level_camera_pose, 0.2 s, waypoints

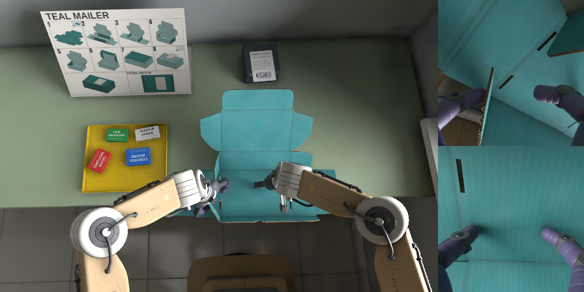R 170 1092 206, -2 100 9, -100 -1 -4, 72, tips 0 -45 146, 0 44 147. L -12 1068 160, 26 97 0, 68 -18 71, 48, tips 0 32 131, 0 -33 131. Base. Camera 1930, 0 96 30, 100 0 0
R543773301498600509400499496072t500500500i500500500 L497767290526597500568482571048t500500500i500500500 B500500500

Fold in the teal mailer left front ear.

R543775301501600508400501496073t500500501i500502502 L505766292525597500575481564046i500503499
